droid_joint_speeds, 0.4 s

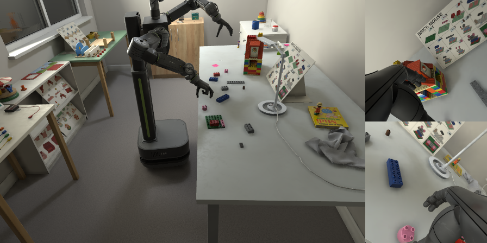R joints 74 118 -108 128 44 -30 47, 302 -473 828, 0 -2 -100, 98 -20 1, 65, tips 13 1 104, 20 78 106, 6 78 106, -8 34 55, -18 33 50. L joints 116 11 -98 95 79 -81 86, 516 -54 1070, 0 0 -100, -100 0 0, 81, tips 13 10 103, 18 -89 104, 3 -90 105, -11 -90 102, -24 -88 86. Torso joints 668. Base. Camera 89 -1792 1527, 4 83 -55, 99 -9 -6

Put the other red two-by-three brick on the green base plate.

[0.00, 0.00, 0.00, 0.01, -0.01, -0.01, 0.01, 0.20, 0.000, 0.000, 0.000, 0.000, 0.000, 0.000, 0.000, 0.000, 0.000, 0.000, 0.000, 0.000, 0.000, 0.000, 0.000, 0.00, 0.01, 0.00, 0.01, 0.00, 0.00, 0.00, 0.00, 0.000, 0.000, 0.000, 0.000, 0.000, 0.000, 0.000, 0.000, 0.000, 0.000, 0.000, 0.000, 0.000, 0.000, 0.000, 0.000, 0.010, 0.049, -0.026]
